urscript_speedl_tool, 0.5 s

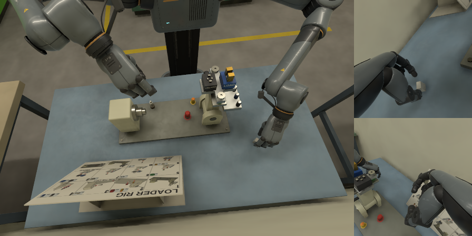R -105 405 278, 34 93 16, 43 0 -90, 17, tips 17 23 107, 26 69 109, 6 44 75, -13 40 66. L 301 704 201, -2 100 -3, 34 4 94, 19, tips 17 -22 123, 26 -70 125, 6 -44 75, -13 -40 67. Base. Camera 752, -5 92 40, 100 5 0

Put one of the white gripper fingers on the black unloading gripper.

speedl(in_tool([0.000, 0.000, 0.000, 0.00, 0.00, 0.00]), a=5) # right
rq_move(211) # right
set_thumb([0.000, 0.000, 0.000]) # right
set_index([0.000, 0.000, 0.000]) # right
set_middle([0.000, 0.000, 0.000]) # right
set_ring([0.000, 0.000, 0.000]) # right
speedl(in_tool([-0.001, 0.001, 0.030, 0.00, 0.00, -0.01]), a=5) # left
rq_move(205) # left
set_thumb([0.000, 0.000, 0.000]) # left
set_index([0.000, 0.000, 0.000]) # left
set_middle([0.000, 0.000, 0.000]) # left
set_ring([0.000, 0.000, 0.000]) # left
set_base([0.000, 0.000, 0.000])
